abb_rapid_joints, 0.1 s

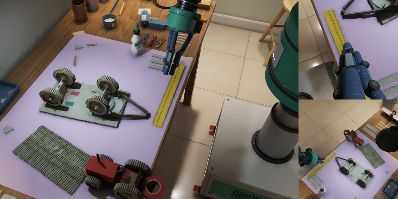R joints -8 5 51 110 -96 -32 -4, 494 220 858, 8 54 -84, 92 28 27, 14. Torso joints 147. Camera 326 885 1512, 21 -61 -76, -94 -34 1
MoveAbsJ [-7.7,4.7,50.8,110.3,-96.0,-31.8,-3.6], vmax, fine, tool0;
g_MoveTo 14.3;
Set_torso [146.8];

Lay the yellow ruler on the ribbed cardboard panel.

g_MoveTo 1.0;
